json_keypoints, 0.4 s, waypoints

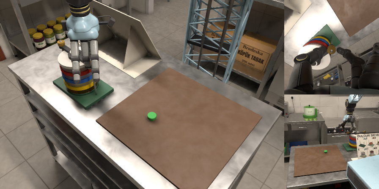R 826 -162 198, 0 0 -100, 78 62 0, 31, tips 0 -28 176, 30 124 158, 0 26 178, -30 124 157. Base. Camera 1326 393 718, -60 -40 -69, -55 84 -1
{"arm": {"points": [826.7, -161.5, 318.1, 806.2, -177.6, 198.2, 846.4, -145.5, 198.1], "thumb": [0.0, -28.3, 175.7], "index": [30.3, 123.8, 157.5], "middle": [0.0, 26.4, 177.8], "ring": [-30.3, 124.3, 157.3]}, "base": [0.0, 0.0, 0.000]}

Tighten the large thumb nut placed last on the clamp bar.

{"arm": {"points": [825.6, -160.4, 317.7, 807.5, -174.5, 197.8, 842.9, -146.5, 197.6], "thumb": [0.0, -23.3, 175.7], "index": [30.3, 122.7, 158.5], "middle": [0.0, 22.4, 177.8], "ring": [-30.3, 123.6, 157.8]}}
